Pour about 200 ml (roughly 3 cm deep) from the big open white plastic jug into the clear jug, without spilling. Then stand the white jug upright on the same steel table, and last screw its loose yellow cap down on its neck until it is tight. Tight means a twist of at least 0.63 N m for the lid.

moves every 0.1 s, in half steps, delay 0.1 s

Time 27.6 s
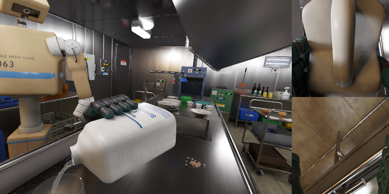C511 R336551281500600500592500539156t500404681i543593684m514593684r486593684l457593684e295512349 L484541348571498430512599509111t500575679i543438684m514438684r486438684l457438684e408557472

L497500506488502508500
L500508506485500511500
L501508504484500512500
L500504503484500515500
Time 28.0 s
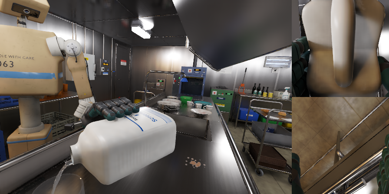C511 R336551281500600500592500539156t500404681i543593684m514593684r486593684l457593684e295512349 L485544348571499429503600502111t500575679i543438684m514438684r486438684l457438684e408557473

L498502504485500514500
L496498504
hold
hold
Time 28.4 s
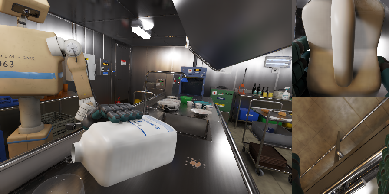C511 R336551281500600500592500539156t500404681i543593684m514593684r486593684l457593684e295512349 L485547349571501429494600495111t500575679i543438684m514438684r486438684l457438684e408557473

L496484501
hold
hold
hold
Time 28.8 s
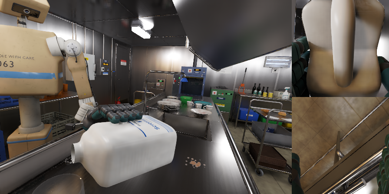C511 R336551281500600500592500539156t500404681i543593684m514593684r486593684l457593684e295512349 L485547349571501429494600496111t500575679i543438684m514438684r486438684l457438684e408557473

hold
hold
hold
hold
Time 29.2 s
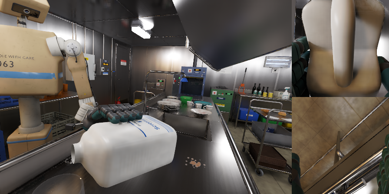C511 R336551281500600500592500539156t500404681i543593684m514593684r486593684l457593684e295512349 L485547349571501429494600496111t500575679i543438684m514438684r486438684l457438684e408557473

hold
hold
hold
hold
